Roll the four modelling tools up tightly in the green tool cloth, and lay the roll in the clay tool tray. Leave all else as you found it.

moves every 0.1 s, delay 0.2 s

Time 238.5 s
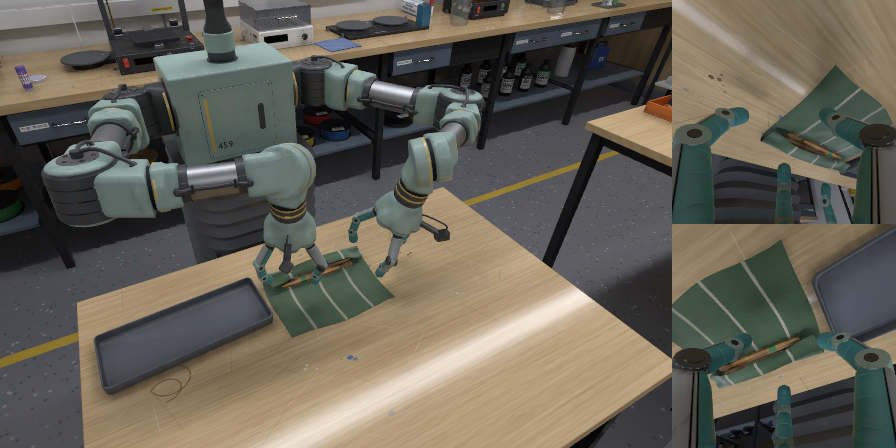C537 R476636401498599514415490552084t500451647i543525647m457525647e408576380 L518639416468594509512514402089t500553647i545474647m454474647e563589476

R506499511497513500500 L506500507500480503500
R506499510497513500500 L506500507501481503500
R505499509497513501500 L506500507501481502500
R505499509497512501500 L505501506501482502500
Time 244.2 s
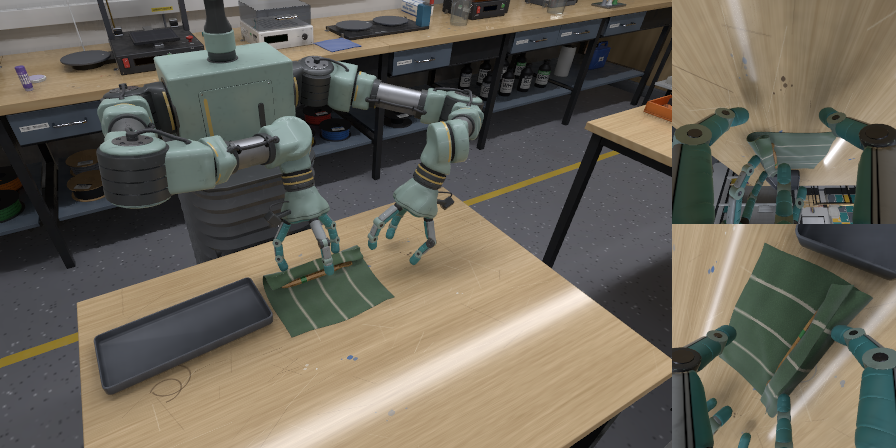C537 R486640410519591463459542581117t500433646i558533647m443533647e423573386 L526641423462591481579521443089t500553647i545474647m454474647e571600500

R501496496
hold
hold
hold
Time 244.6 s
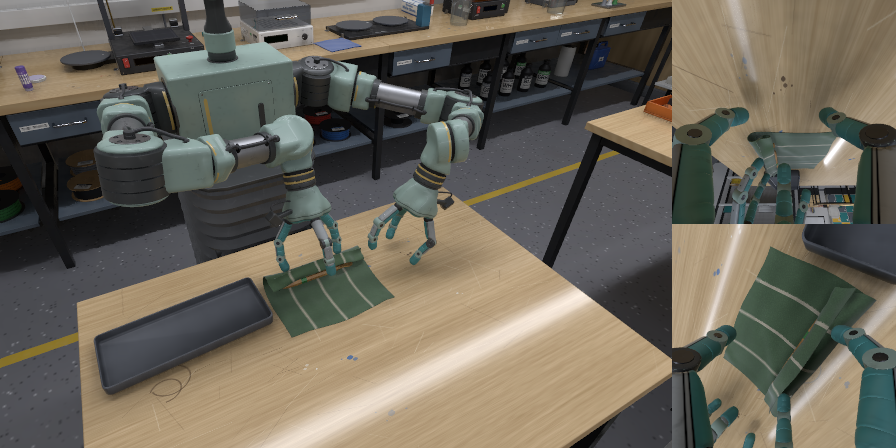C537 R487638408519591463459542581117t500433646i558533647m443533647e423572386 L526641423462591481579521443089t500553647i545474647m454474647e571600500

hold
hold
hold
hold
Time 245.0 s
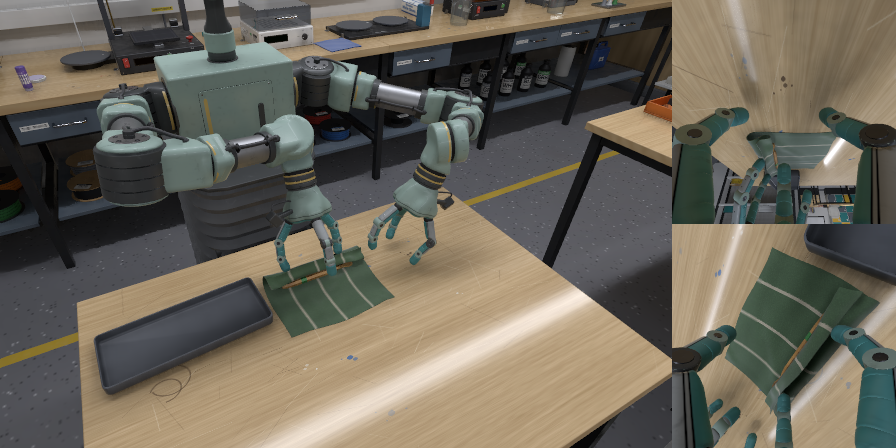C537 R487638408519591463459542581117t500433646i558533647m443533647e423572386 L526641423462591481579521443089t500553647i545474647m454474647e571600500

hold
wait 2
R500498498
R500498497
R501498495
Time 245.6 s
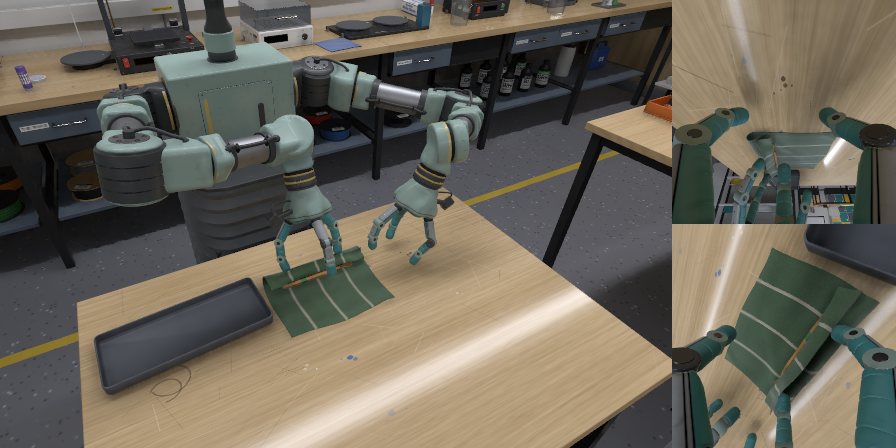C537 R487638408519591463459542581117t500433646i558533647m443533647e423572386 L526641423462591481579521443089t500553647i545474647m454474647e571600500

R501499496
R501499496
R501500496
R501500496
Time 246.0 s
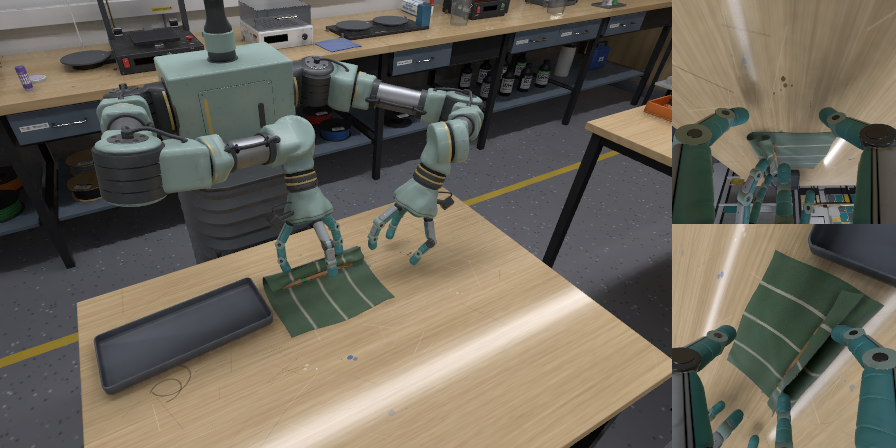C537 R488638406519591463459542581117t500433646i558533647m443533647e422572386 L526641423462591481579521443089t500553647i545474647m454474647e571600500

R501501496
R501501496
R501501496
R501501496
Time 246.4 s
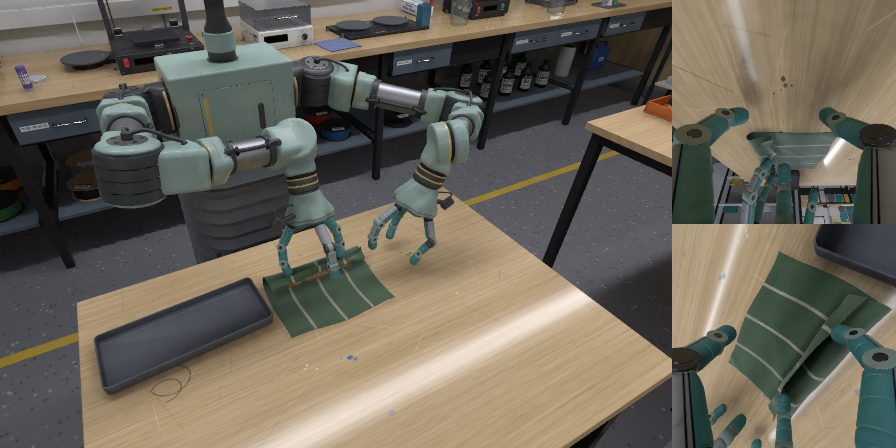C537 R489639405519591463459542581117t500433646i558533647m443533647e422573385 L526641423462591481579521443089t500553647i545474647m454474647e571600500

R501502496
hold
hold
hold
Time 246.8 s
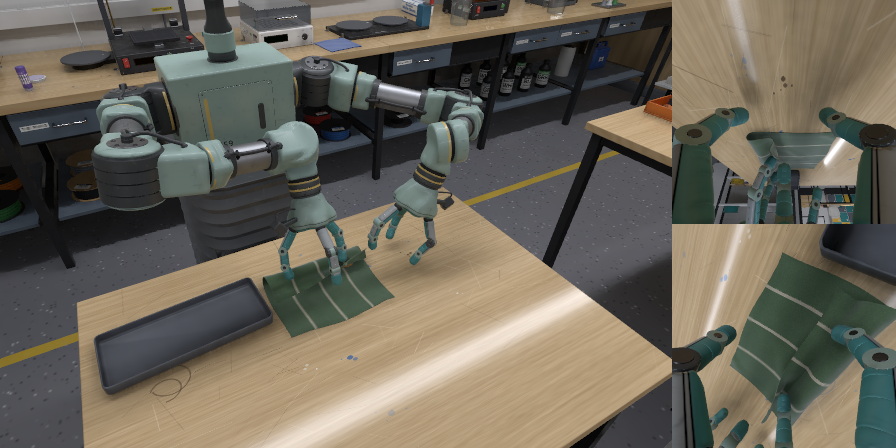C537 R490640403519591463459542581117t500433646i558533647m443533647e422574385 L526641423462591481579521443089t500553647i545474647m454474647e571600500

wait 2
R499498498501500500500t500508500i496498499m504498499
R500498496503500501500t500514500i491495499m509495499
R500499494505500502500i490494500m510494500
R501500494506500503500i489494500m511494500
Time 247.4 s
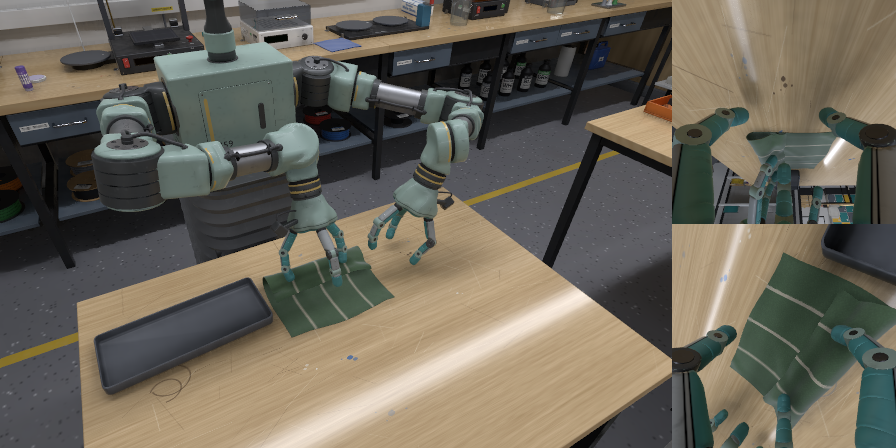C537 R490640402519591463459541582111t500437646i555532647m445532647e421574385 L526641423462590481579521443089t500553647i545474647m454474647e571600500

R500501494506500503500t500503500i495497500m505497500
R501500495506500503500t500503500i496497500m504497500
R501500495506500503500t500505500i497498500m503498500
R501501495507500503500t500498500i493496500m507496500
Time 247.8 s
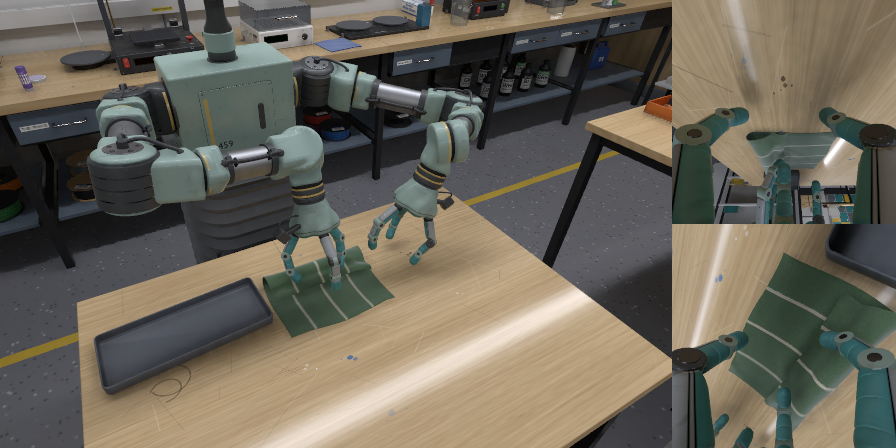C537 R490641400515594470458533584088t500447646i545526646m455526646e420576384 L526641423462591481579521443089t500553647i545474647m454474647e571600500

R501502494508500503500t500502500i498499500m502499500
R500503494508500504500t500506500i494497500m506497500
R500503494508500505500t500513499i489494498m511494498
R501503494509500505500t500501500i501501500m499501500
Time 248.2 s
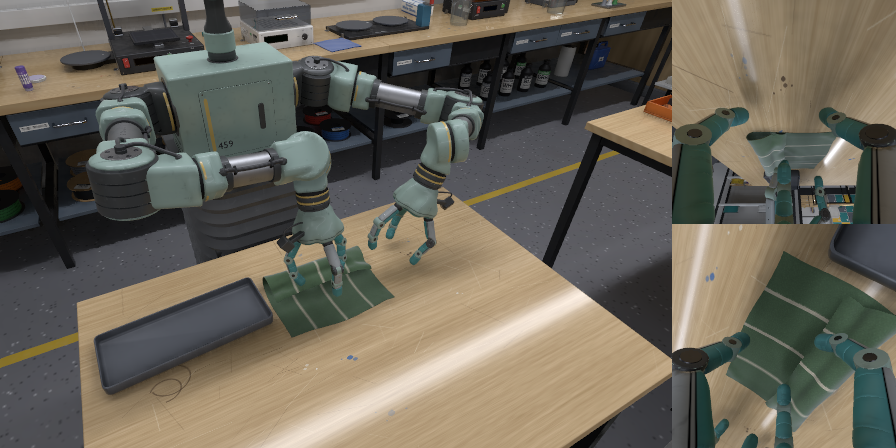C537 R491642398511597480457523587080t500450646i541523646m460523646e420578384 L526641423462591481579521443089t500553647i545474647m454474647e571600500

R501503495509500504500
R501503495509500503500
R500504496508500503500
R500505496507500503500
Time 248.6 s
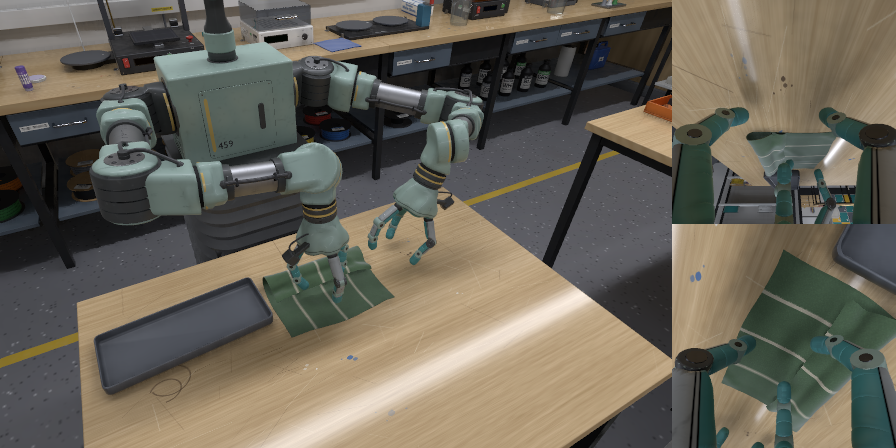C537 R492643396505599491456510589076t500453646i539523646m461523646e421580384 L526641423462591481579521443089t500553647i545474647m454474647e571600500

R499507497507500503500
R499507498506500503500m499500500
R499505499504500502500
hold
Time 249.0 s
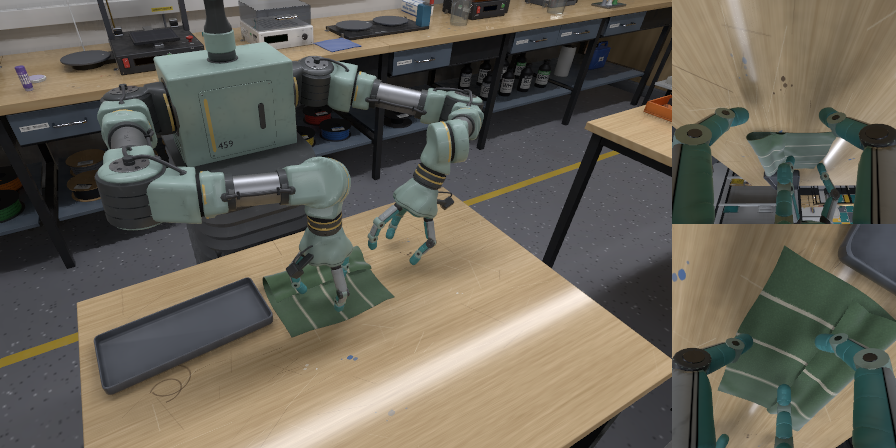C537 R492646395500600501455500590079t500452646i541524646m459524646e422582384 L526641423462591481579521443089t500553647i545474647m454474647e571600500

hold
R498498501500500500500
hold
hold
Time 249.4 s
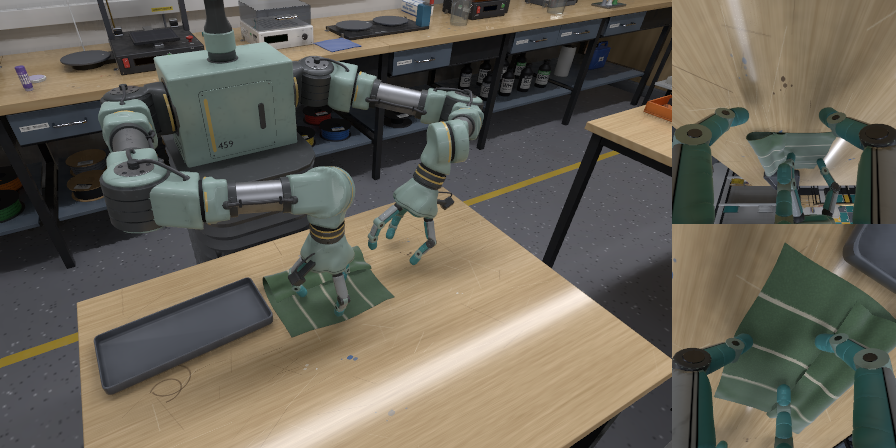C537 R492647395499600503455497589079t500452646i541524646m459524646e423583384 L526641423462591481579521443089t500553647i545474647m454474647e571600500

R499500500
R499501500
R499502500
R499502501
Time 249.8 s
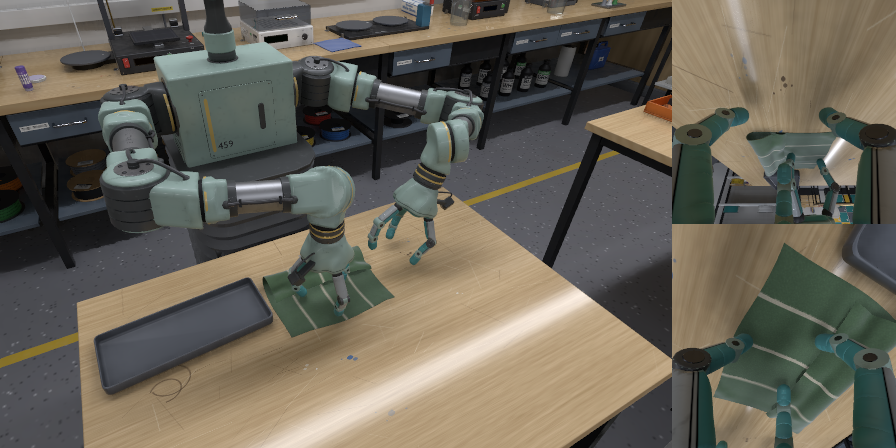C537 R492647395499600503455497589079t500452646i541524646m459524646e423583384 L526641423462591481579521443089t500553647i545474647m454474647e571600500

hold
hold
hold
Rt500495500i505503500m496503500
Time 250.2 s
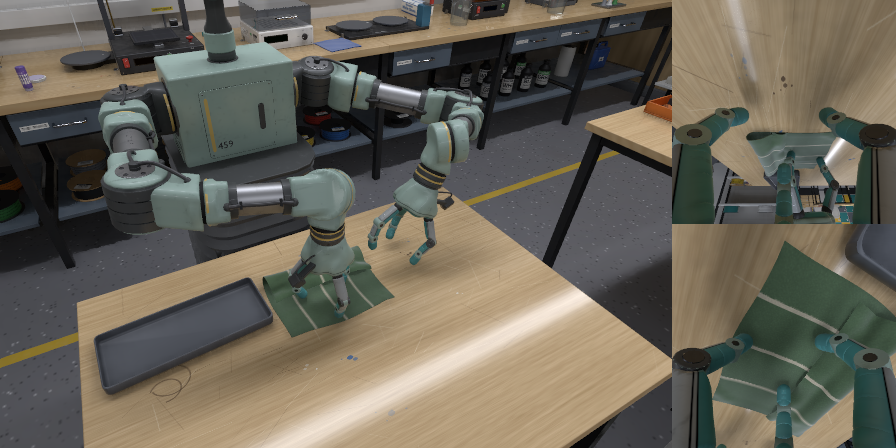C537 R492648395499600503455497589079t500452646i541524646m459524646e423583384 L526641423462591481579521443089t500553647i545474647m454474647e571600500

R498500500t500484500i512507500m489507500
Rt500482500i511506500
Rt500485499
Rt500491499
hold
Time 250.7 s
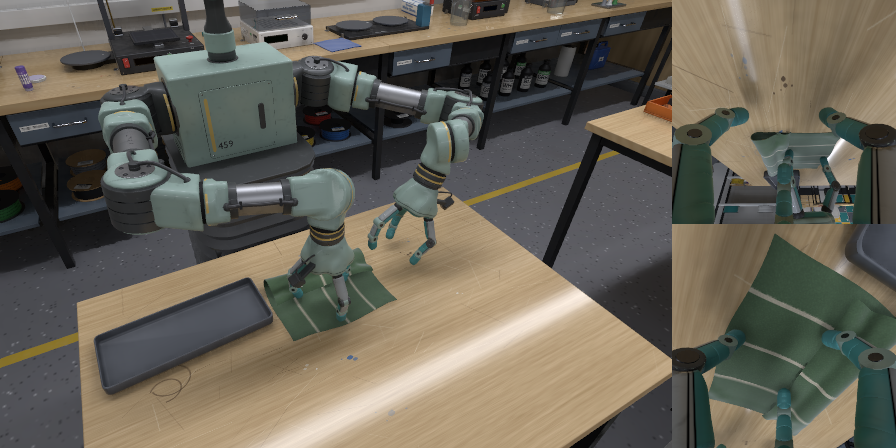C537 R492648395499600503455497589104t500438647i551530647m449529647e423583384 L526641423462591481579521443089t500553647i545474647m454474647e571600500

R499499501t500498500
R499499501t500501500
Rt500502500m499500500
Rt500503500
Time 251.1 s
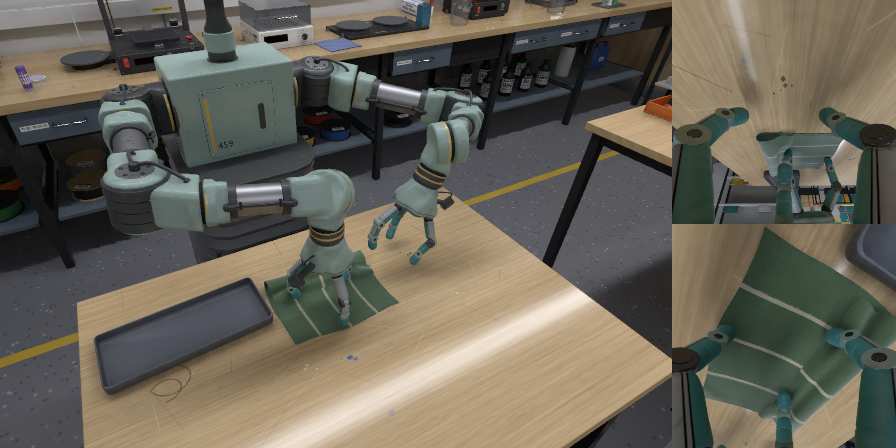C537 R492648395499600503455497589109t500432646i552530647m448530646e423583384 L526641423462591481579521443089t500553647i545474647m454474647e571600500

Rt500504500
Rt500504501
Rt500505501
hold
Rt500504501
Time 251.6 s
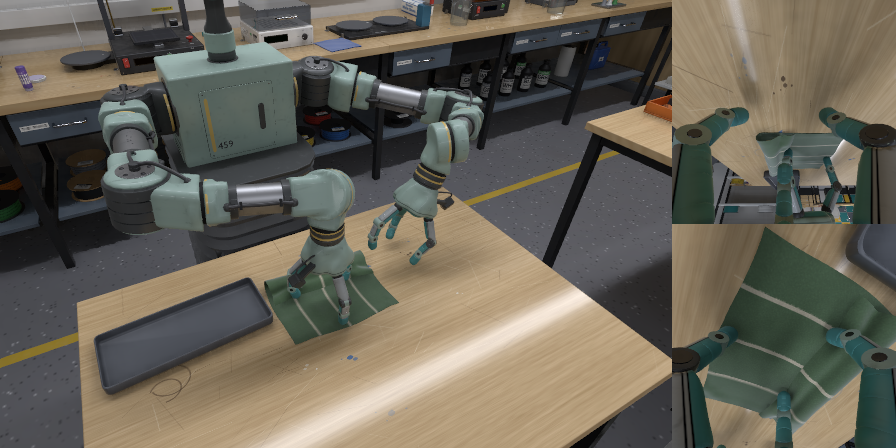C537 R492648395499600503455497589107t500436646i552530647m448530646e423583384 L526641423462591481579521443089t500553647i545474647m454474647e571600500

hold
Rt500503500
Rt500503500
hold
hold
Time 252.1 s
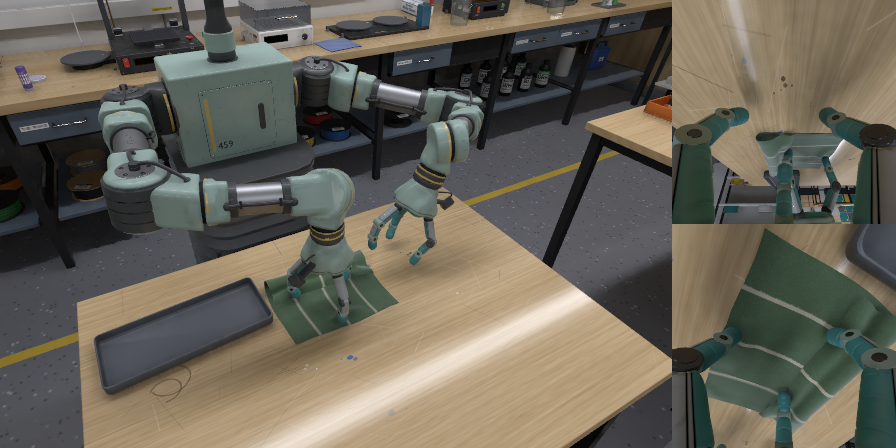C537 R492648395499600503455497589105t500440647i552530647m448530646e423583384 L526641423462591481579521443089t500553647i545474647m454474647e571600500

hold
hold
Rt500501500
hold
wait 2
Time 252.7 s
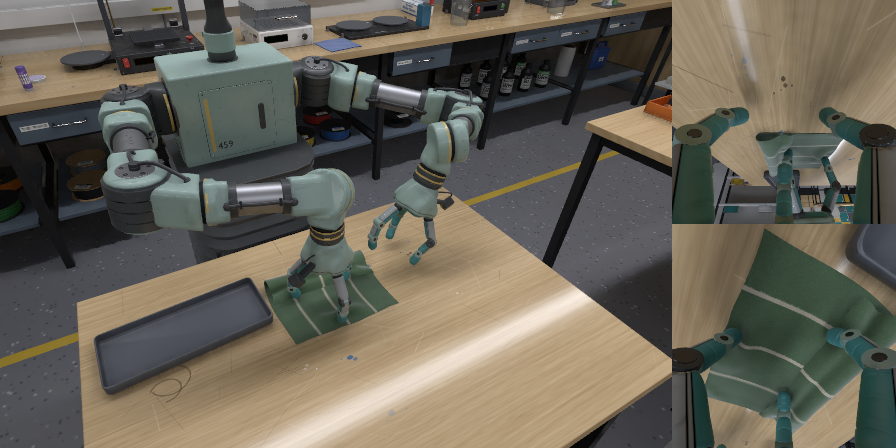C537 R492648395499600503455497589105t500440647i552530647m448530646e423583384 L526641423462591481579521443089t500553647i545474647m454474647e571600500

Rt500499500i502501500m498501500
Rt500489500i509505500m491506500
Rt500485499i510506500m490506500
Rt500484499i508505500
Rt500488498m496502500
Rt500493499i502501500
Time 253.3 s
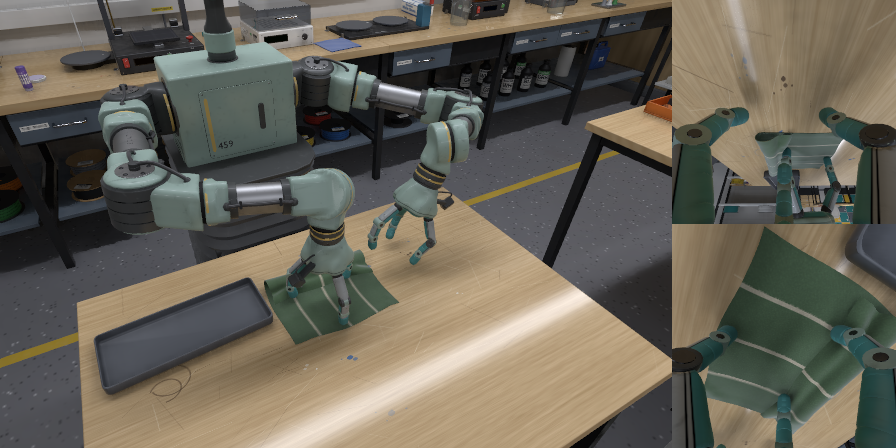C537 R492648395499600503455497589125t500429646i560535647m439535647e423583384 L526641423462591481579521443089t500553647i545474647m454474647e571600500

Rt500497499i502501500
Rt500499500m499501500
hold
Rt500501501
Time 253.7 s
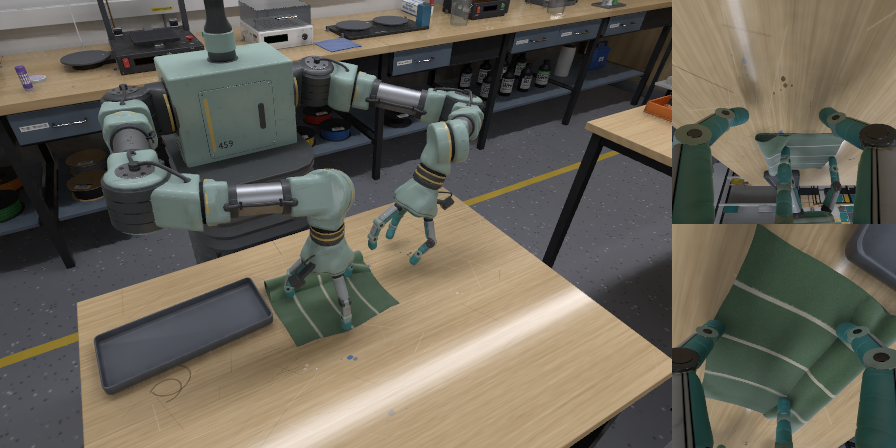C537 R492648395499600503455497589134t500421645i563536647m437536647e423584384 L526641423462591481579521443089t500553647i545474647m454474647e571600500

Rt500505501i498499500m503499500
Rt500510502i493496501m508496501
Rt500512502i491494502m510494502
Ri493496502m507496502
Rt500505501i497499501m502499501
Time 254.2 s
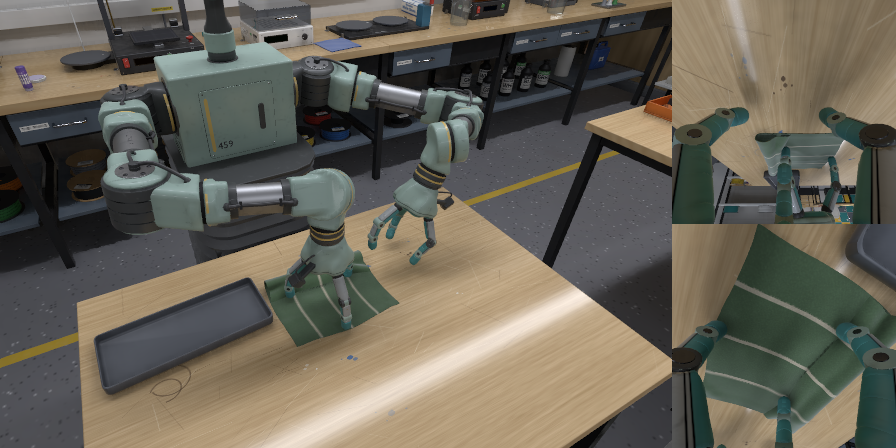C537 R492648395499600503455497589124t500426647i559534647m441534647e423583384 L526641423462591481579521443089t500553647i545474647m454474647e571600500

Ri501501499m498501499
Rt500501500
hold
Rt500502499
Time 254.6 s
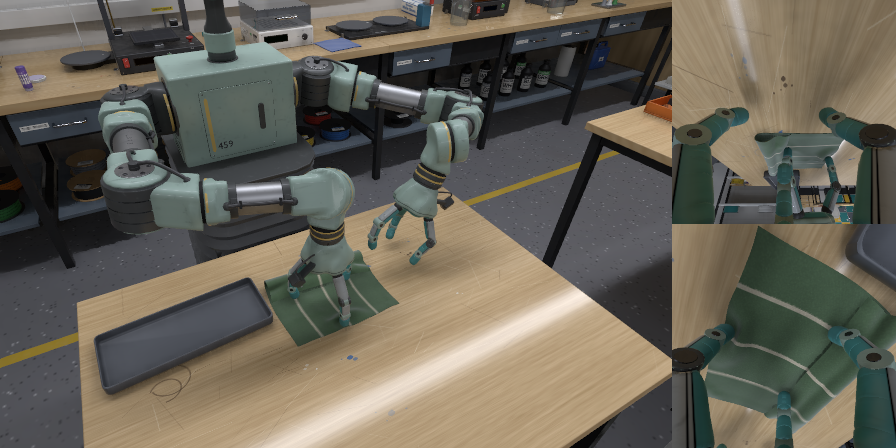C537 R492648395499600502455498589115t500431647i555532648m445532648e423583384 L526641423462591481579521443089t500553647i545474647m454474647e571600500

R498498501
R498496500i500500499
R499492500m500500499
R499489499
R499489499t500495500i506503499m494503499
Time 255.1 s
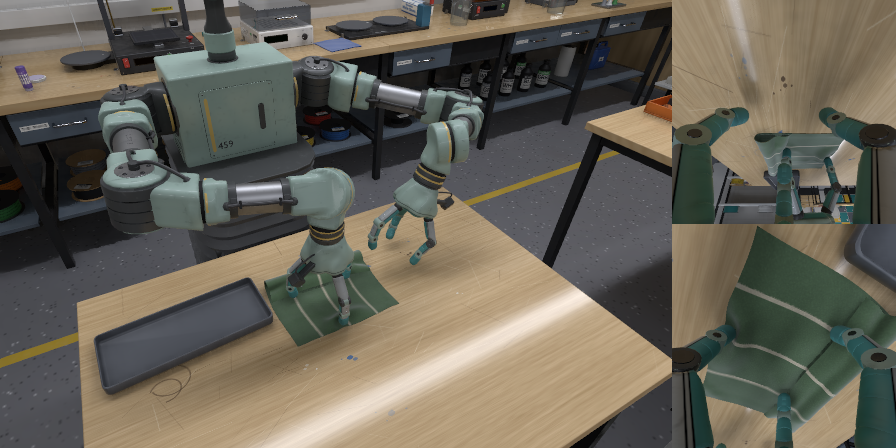C537 R492647394499600503455497589116t500433646i556533647m444533647e422583384 L526641423462591481579521443089t500553647i545474647m454474647e571600500

Ri507504500m493504500
hold
Rt500498500
R499499501
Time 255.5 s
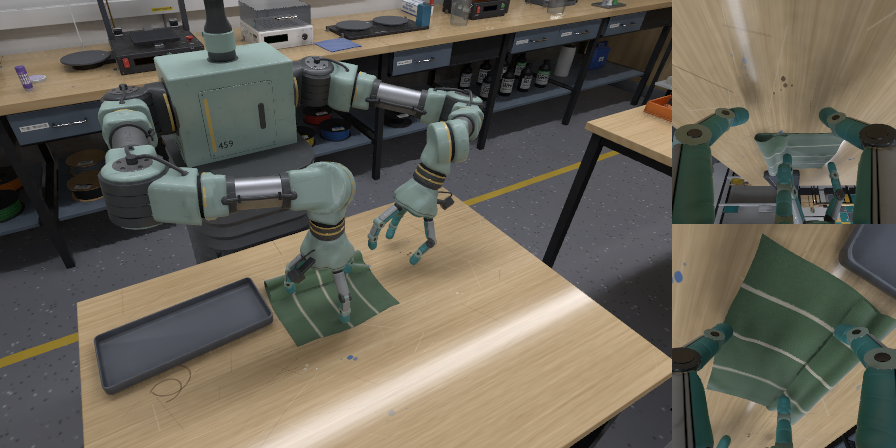C537 R492645394499600503455497589128t500428646i563536647m437536647e422581384 L526641423462591481579521443089t500553647i545474647m454474647e571600500

Rt500502500i499499500m501499500
R499495503t500514500i491495500m508495500
R499490504i490494500m510494500
R498486506499500499500t500509500i490494500m510495500
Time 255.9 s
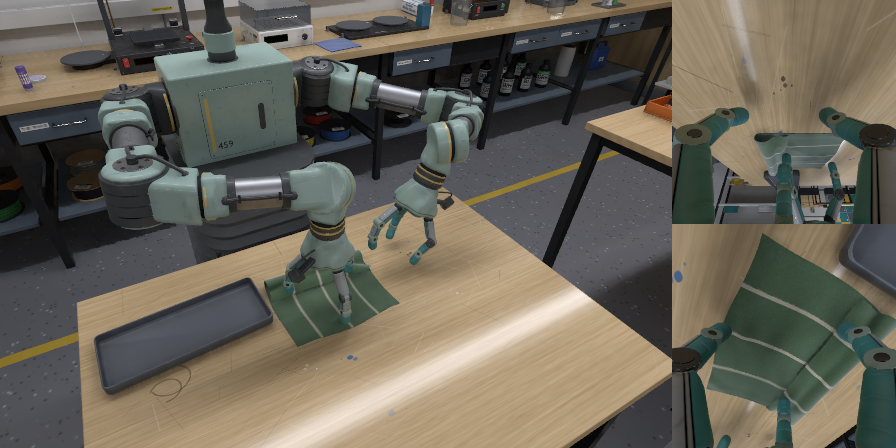C537 R492645394499600503455497589124t500432647i561535647m439535647e423581385 L526641423462591481579521443089t500553647i545474647m454474647e571600500

R497487507t500503500i490494500m510495500
R495490508498500499500t500502500i490494500m510494500
R494494509t500504500i490494500m510494500
R494496510t500506500i496498500m504498500
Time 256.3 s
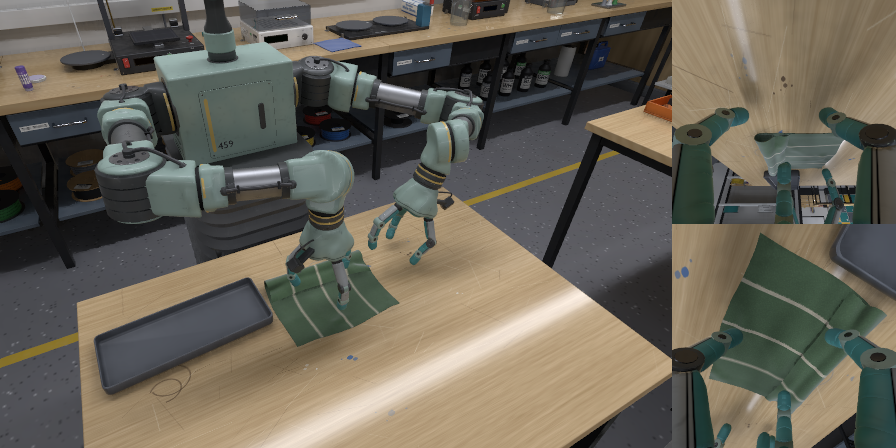C537 R492640397500600502455498589097t500441647i548528647m452528647e422578385 L526641423462590481579521443089t500553647i545474647m454474647e571600500

R493497511499500500500t500508500i497498500m504498500
R492497512t500498500i498499500
R492497513499500499500t500503500i488493499m511493499
R492497514499500499500t500504500i499499500m501499500
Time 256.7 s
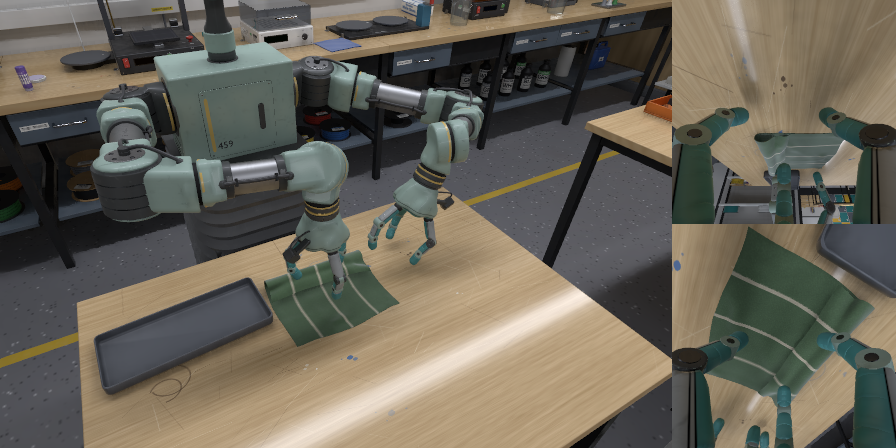C537 R490639400500600500455500589085t500448647i543525647m457525647e421577384 L526641423462590481579521443089t500553647i545474647m454474647e571600500

R492498514499500499500t500509500i492496499m508495499
R492499514499500499500t500503500i505503500m496503500e499505499
R492500514499500499500m496502500e499505499
R492502514498500499500e499505499
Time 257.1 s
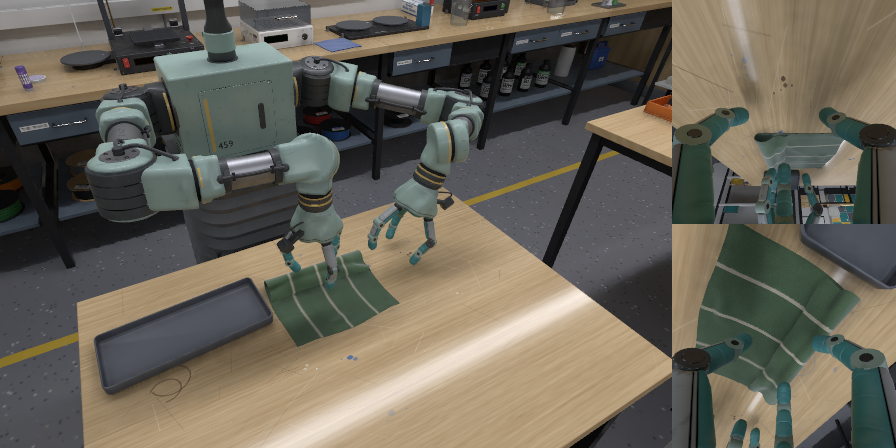C537 R487639405501600499455502589071t500453647i536521646m464521646e419578384 L526641423462590481579521443089t500553647i545474647m454474647e571600500

R493503512e501504500
R494505510e501505500
R496507507e502508500
R497510505
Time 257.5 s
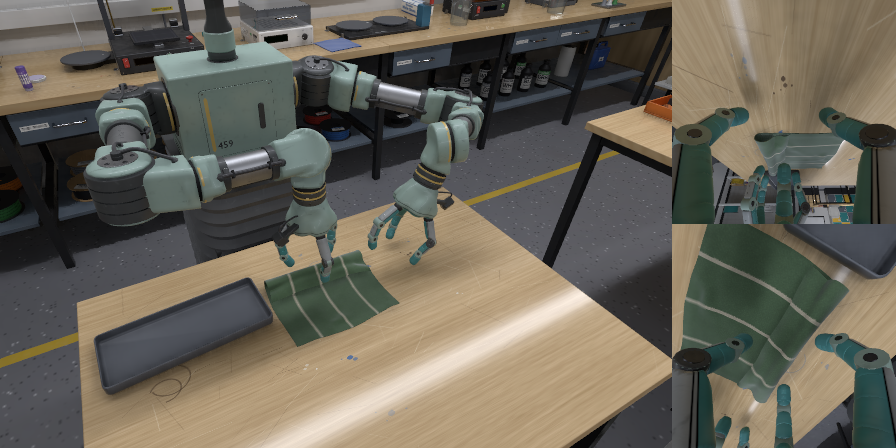C537 R485640410502600497455504589080t500452647i541524646m459524647e419579383 L526641423462591481579521443089t500553647i545474647m454474647e571600500

R498511503
R498510502
hold
hold
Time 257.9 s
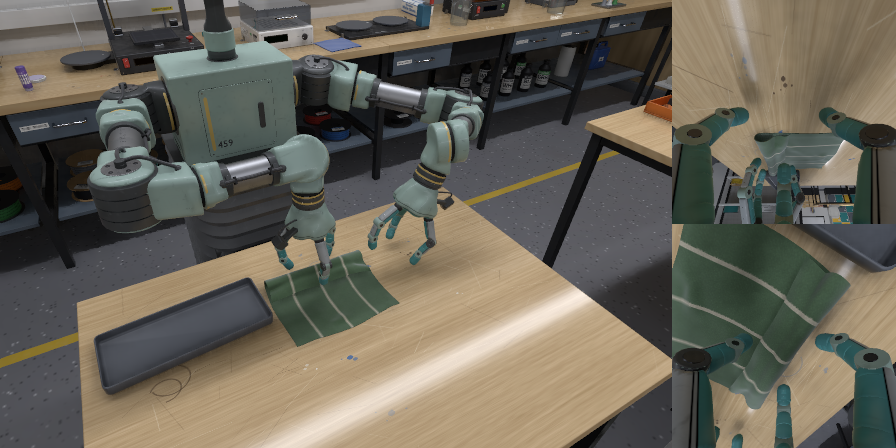C537 R484645411502600497455504589080t500452647i541524646m459524647e419582383 L526641423462591481579521443089t500553647i545474647m454474647e571599500

hold
R498501500
R498504500
R498505500
R499505501
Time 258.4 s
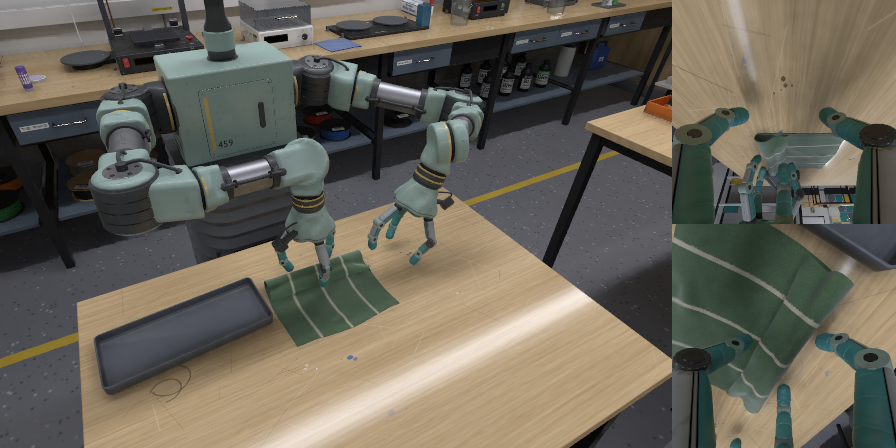C537 R484646411502600497455504589080t500452647i541524646m459524647e419583383 L526641423462590481579521443089t500553647i545474647m454474647e571599500

R499504501
R499503501
hold
hold
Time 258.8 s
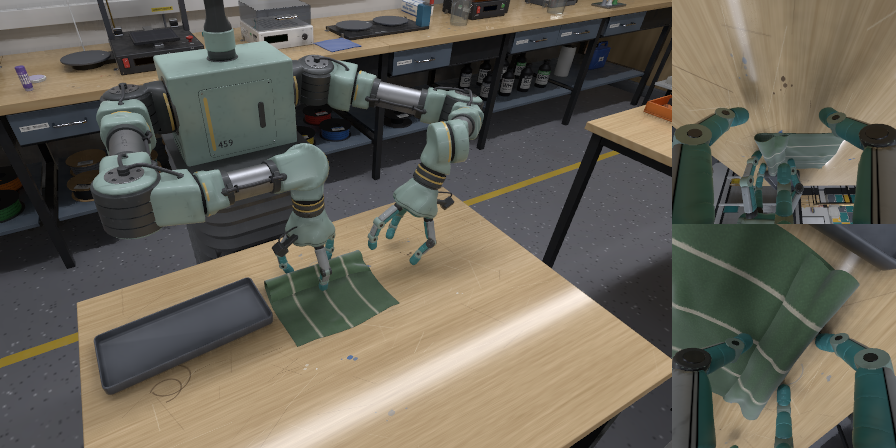C537 R484648411502600497455504589080t500452647i541524646m459524647e419585383 L526641423462591481579521443089t500553647i545474647m454474647e571599500

hold
Rt500508500i493496500m507496500
R499498501t500512500i490494500m510494500
R498498502t500512500i490494500m510494500
Rt500512500i490494500m511494500
R498499502t500503499i497498499m503498499
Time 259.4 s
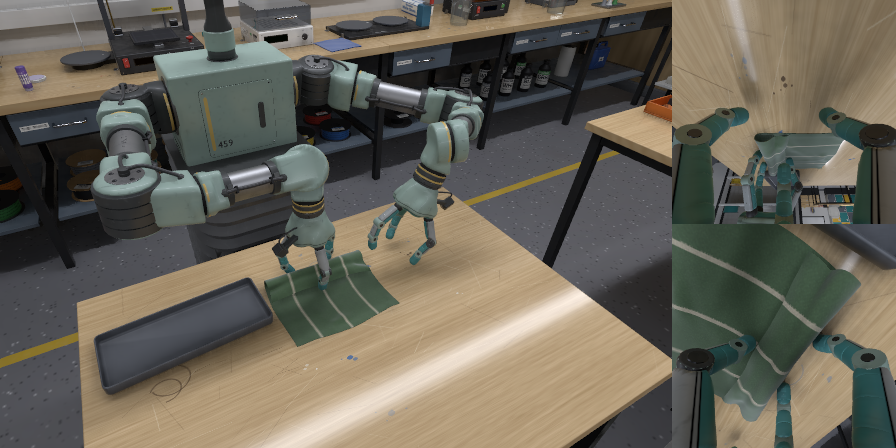C537 R484648411502600497455504589064t500461647i535520646m465520647e419585383 L526641423462591481579521443089t500553647i545474647m454474647e571599500

Rt500507498i492495498m508495498
R498499502t500509498i490494497m510494497
R498499502t500509498
R498499502t500506499i496497499m504497499
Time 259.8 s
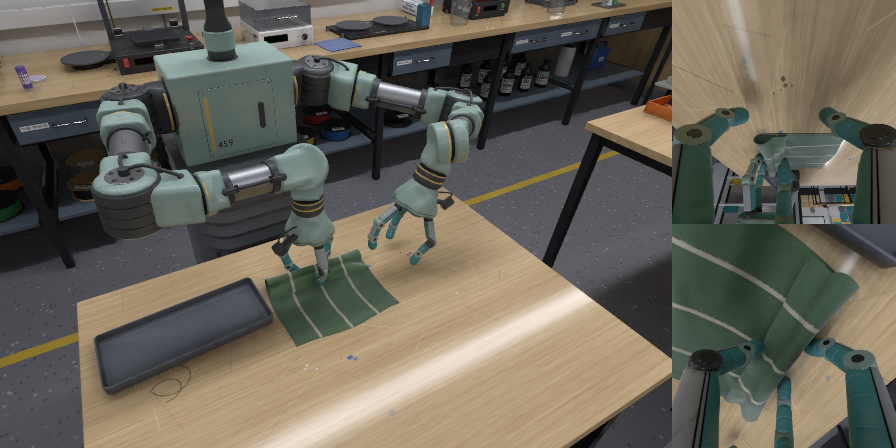C537 R484648412502600497455504589049t500467646i528516645m473516646e419585383 L526641423462591481579521443089t500553647i545474647m454474647e571599500

R497501502t500506499i498498500m502497499
Ri499498500m502497500
R497502502
R497502503t500505499
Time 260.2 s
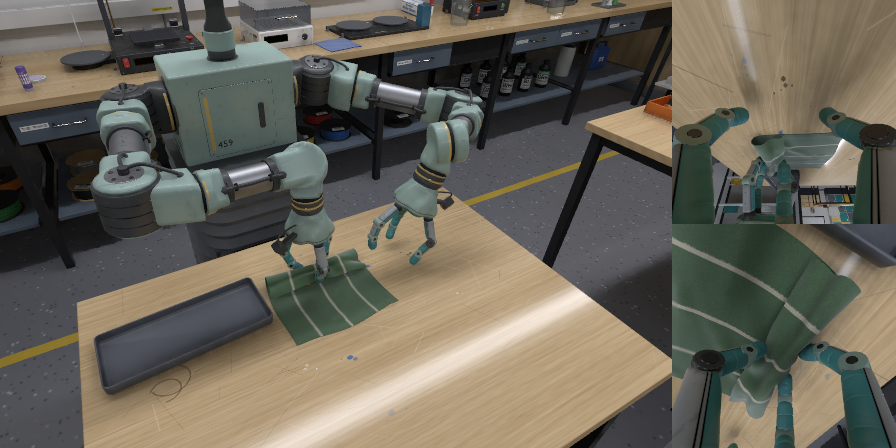C537 R484647412503600496455504589039t500470646i522514645m478514645e419584383 L526641423462591481579521443089t500553647i545474647m454474647e571599500

Rt500505499i498497499
Rt500503500i498498500m502498499
Rt500502501i500499501m500499500
Rt500501501i502500501m499500500
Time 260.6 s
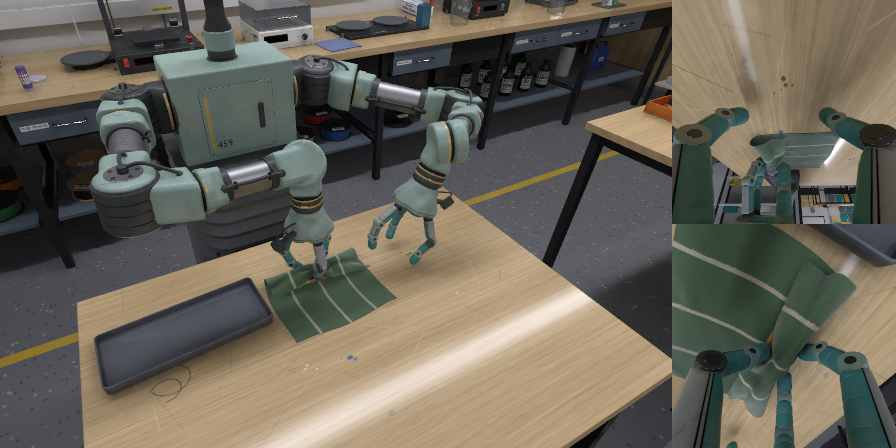C537 R484647412503600496455505589034t500474645i521513644m480513645e419584383 L526641423462591481579521443089t500553647i545474647m454474647e571599500

Rt500501501m498500501
hold
hold
Rt500500501i501500501
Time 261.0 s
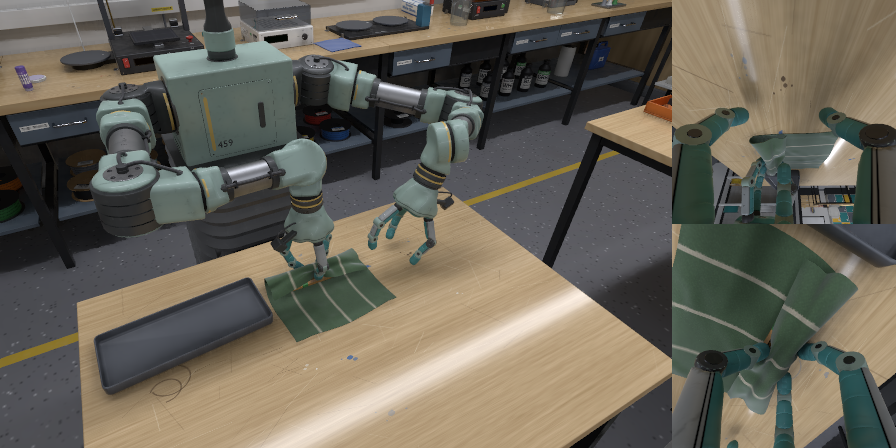C537 R484646412503600496455505589036t500473645i522513645m479513645e419584383 L526641423462591481579521443089t500553647i545474647m454474647e571599500

Rm499501500
hold
Ri501500500
Rm499501501
